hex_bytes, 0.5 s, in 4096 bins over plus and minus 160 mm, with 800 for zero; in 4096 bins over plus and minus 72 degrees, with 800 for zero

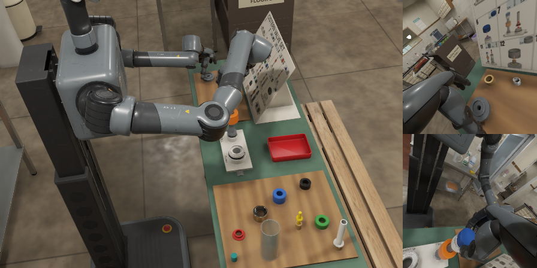R 21 1052 1277, 0 100 0, -84 0 54, 35, tips 17 19 123, 26 71 125, 6 69 124, -14 42 56. L -68 1252 1673, 0 100 0, -39 0 -92, 96, tips 17 13 122, 29 -106 123, 6 -107 124, -13 -41 67. Base. Camera 1310, -5 70 71, 100 8 0

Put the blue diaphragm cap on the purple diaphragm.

8067FC8A8800800800CA1800800800800800800800800800800800800800800800800800800000800800800800800800800800800800800800800800800
